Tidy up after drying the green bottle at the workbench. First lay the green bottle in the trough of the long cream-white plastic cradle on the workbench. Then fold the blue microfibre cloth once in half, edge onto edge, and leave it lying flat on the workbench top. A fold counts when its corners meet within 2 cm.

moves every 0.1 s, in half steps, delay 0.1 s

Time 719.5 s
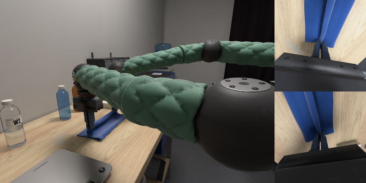C515 R466578436488599504408488537006e599499453 L448578390501600500593499463006e536523295

R489512507503500503500 L489514507
hold
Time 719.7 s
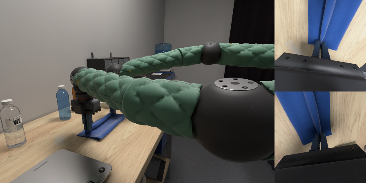C515 R464581437488599504408487537006e597502450 L446581391501600500593499463006e537524299

hold
hold
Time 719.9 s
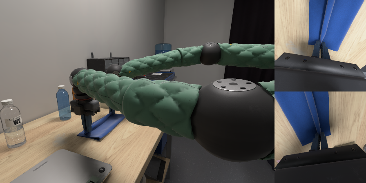C515 R463581437487599505408486537006e597503449 L446581391500600500593500463006e537524300

R503496500
hold
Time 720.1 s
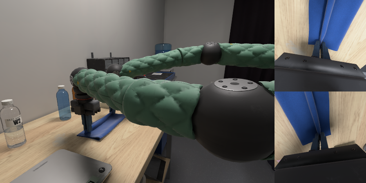C515 R464581437487599505408486537006e597503449 L446581391500600500593500463006e537524300

R503498500500500500540 L503498500500500500540
R504498501499500502540 L504496501500500500540
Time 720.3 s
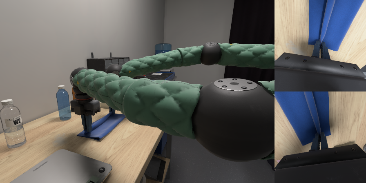C515 R463581437487599505408486537006e597503449 L446581391500600500593500463006e537524300

R504496501499500502540 L504494501500500500540
R504494501500500500539 L504494501500500500529
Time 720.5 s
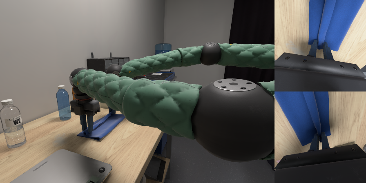C515 R463581437487599505408486537021e597503449 L446581391500600500593500463032e537524300

hold
hold
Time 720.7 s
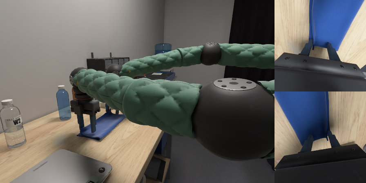C515 R463581437487599505408486537050e597503449 L446581391501600500593499463050e537524300

R502498501 L502498501
R491496505500500503500 L491498505500500503500
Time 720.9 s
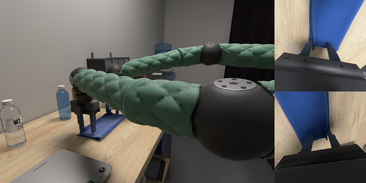C515 R463581437487599505408486537050e597503449 L446581391501600500593499463050e537524301

R478492511502500504500 L477500512501500506500
R470494514502500507500 L469500516504500508500
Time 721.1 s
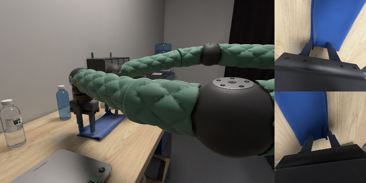C515 R461581438486599505408485537050e596503448 L444581392500600500593500463050e537524302

R470500514504500508500 L469500516504500511500
R473496514504500511500 L474492510504500511500
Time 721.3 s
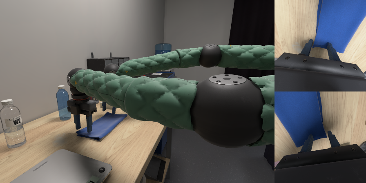C515 R458581439484599506408483536050e594505444 L440582393497600502593503463050e538524307

R480482509505500512500 L482478509504500511500
R501452506502500504500 L503448500500500503500
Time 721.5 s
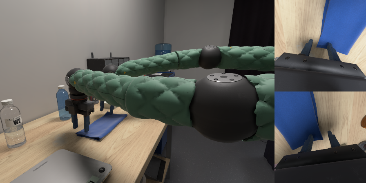C515 R454581440481598507409479536050e593507442 L436581395493600503593507463050e539523310

R521424494499500494500 L524420493498500496500
R546410486495500488500 L547406484496500492500e502460501
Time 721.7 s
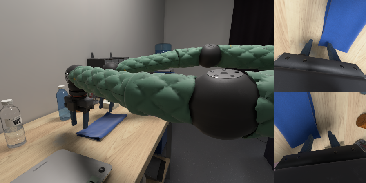C515 R454576440480598507409479536050e593505442 L437576395493600502593507463050e539522309

R566414474494500485500e507462504 L566410474498500493500e488470467
R578418471493500484500 L575418469498500493500e490478446
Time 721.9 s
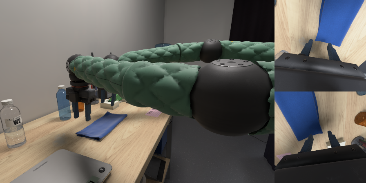C515 R459567439485599506408484536050e595499445 L442567393496600501593505463050e537517305

R580424465494500485500 L581428468e489490447
R581436468493500486500 L579436470498500496500
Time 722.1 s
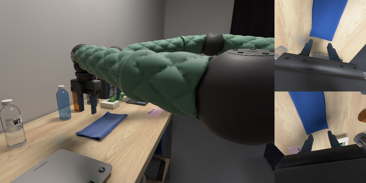C515 R467558436490599504408489537050e599491450 L450559389497600501593503463050e535514294

R574440470493500486500 L574438473
R558454480495500488500 L558454480498500496500
